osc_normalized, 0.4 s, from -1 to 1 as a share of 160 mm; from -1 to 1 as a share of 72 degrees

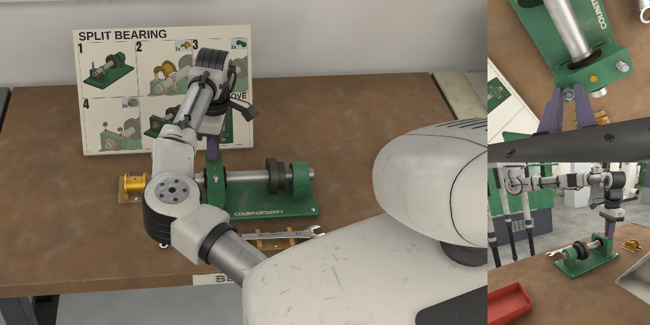R 865 -9 1002, 0 0 -100, -85 52 0, 16. Camera -80 343 1908, 67 -30 -68, -39 -92 3

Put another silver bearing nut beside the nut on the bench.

[-0.001, 0.001, 0.002, -0.001, -0.001, 0.624, 1.00]
